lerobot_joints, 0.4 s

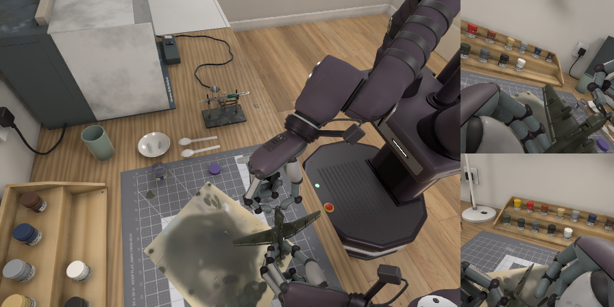R joints -57 59 -27 70 1 19 51, 680 276 171, 4 50 -87, 100 0 5, 5, tips 16 26 122, 16 58 123, 7 35 77, -9 32 69, -22 32 62. L joints 62 53 62 77 1 44 -12, 677 326 104, 0 -87 -50, -100 0 0, 5, tips 15 -32 141, 21 -52 141, 3 -51 141, -9 -32 70, -22 -32 63. Torso joints 405. Camera 827 453 634, -17 -57 -80, -97 26 2
{"right_j1.pos": -57.4, "right_j2.pos": 59.4, "right_j3.pos": -27.3, "right_j4.pos": 70.5, "right_j5.pos": 1.1, "right_j6.pos": 18.7, "right_j7.pos": 51.0, "right_grip.pos": 5, "right_thumb_x.pos": 16.1, "right_thumb_y.pos": 26.2, "right_thumb_z.pos": 121.8, "right_index_x.pos": 16.2, "right_index_y.pos": 57.9, "right_index_z.pos": 122.9, "right_middle_x.pos": 6.9, "right_middle_y.pos": 35.2, "right_middle_z.pos": 77.3, "right_ring_x.pos": -9.1, "right_ring_y.pos": 32.1, "right_ring_z.pos": 69.0, "right_little_x.pos": -22.1, "right_little_y.pos": 31.8, "right_little_z.pos": 61.7, "left_j1.pos": 62.2, "left_j2.pos": 52.7, "left_j3.pos": 62.4, "left_j4.pos": 76.7, "left_j5.pos": 1.3, "left_j6.pos": 43.7, "left_j7.pos": -11.8, "left_grip.pos": 4, "left_thumb_x.pos": 15.1, "left_thumb_y.pos": -31.8, "left_thumb_z.pos": 140.9, "left_index_x.pos": 21.4, "left_index_y.pos": -52.1, "left_index_z.pos": 141.0, "left_middle_x.pos": 3.4, "left_middle_y.pos": -50.8, "left_middle_z.pos": 140.6, "left_ring_x.pos": -8.7, "left_ring_y.pos": -32.2, "left_ring_z.pos": 70.2, "left_little_x.pos": -22.1, "left_little_y.pos": -31.7, "left_little_z.pos": 63.2, "t1.pos": 404.8}

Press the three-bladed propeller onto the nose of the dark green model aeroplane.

{"right_j1.pos": -57.1, "right_j2.pos": 57.2, "right_j3.pos": -27.1, "right_j4.pos": 71.6, "right_j5.pos": 0.9, "right_j6.pos": 19.4, "right_j7.pos": 50.0, "right_grip.pos": 5, "right_thumb_x.pos": 16.6, "right_thumb_y.pos": 25.8, "right_thumb_z.pos": 121.9, "right_index_x.pos": 16.1, "right_index_y.pos": 58.2, "right_index_z.pos": 122.8, "right_middle_x.pos": 6.9, "right_middle_y.pos": 35.0, "right_middle_z.pos": 79.6, "right_ring_x.pos": -9.1, "right_ring_y.pos": 32.1, "right_ring_z.pos": 69.1, "right_little_x.pos": -22.2, "right_little_y.pos": 31.7, "right_little_z.pos": 62.8, "left_j1.pos": 62.2, "left_j2.pos": 52.7, "left_j3.pos": 62.5, "left_j4.pos": 76.7, "left_j5.pos": 1.3, "left_j6.pos": 43.7, "left_j7.pos": -11.8, "left_grip.pos": 0, "left_thumb_x.pos": 15.2, "left_thumb_y.pos": -42.3, "left_thumb_z.pos": 138.2, "left_index_x.pos": 20.7, "left_index_y.pos": -45.6, "left_index_z.pos": 138.3, "left_middle_x.pos": 3.8, "left_middle_y.pos": -46.8, "left_middle_z.pos": 138.5, "left_ring_x.pos": -8.7, "left_ring_y.pos": -32.2, "left_ring_z.pos": 70.6, "left_little_x.pos": -21.9, "left_little_y.pos": -31.9, "left_little_z.pos": 62.8, "t1.pos": 404.9}
